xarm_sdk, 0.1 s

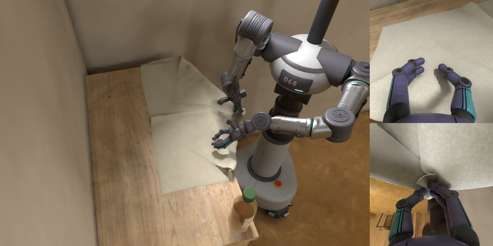R 183 -155 842, -25 24 -94, -70 -71 0, 0, tips 0 -10 96, 8 -1 95, -8 1 98. L 416 -148 906, 53 -67 -52, -84 -49 -21, 20, tips 0 16 96, 8 -15 97, -8 -16 96. Camera 1003 78 1790, -54 -32 -78, -51 86 0
right.set_servo_cartesian([183.4, -154.6, 842.2, 180.0, 20.3, -44.8])
right.set_gripper_position(0)
right.move_thumb(0.0, -10.5, 96.3)
right.move_index(7.6, -0.7, 95.3)
right.move_middle(-7.6, 0.5, 97.9)
left.set_servo_cartesian([415.5, -147.9, 906.2, -157.7, -55.8, -78.5])
left.set_gripper_position(208)
left.move_thumb(0.0, 16.1, 95.7)
left.move_index(7.6, -15.3, 97.1)
left.move_middle(-7.6, -15.7, 96.5)

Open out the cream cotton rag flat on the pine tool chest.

right.set_gripper_position(5)
right.move_thumb(0.0, 18.8, 74.5)
right.move_index(7.6, -20.1, 80.8)
right.move_middle(-7.6, -24.6, 79.6)
left.set_servo_cartesian([411.4, -144.7, 895.8, -158.9, -55.5, -77.5])
left.set_gripper_position(203)
left.move_thumb(0.0, 15.4, 96.3)
left.move_index(7.6, -15.2, 97.2)
left.move_middle(-7.6, -16.3, 97.1)
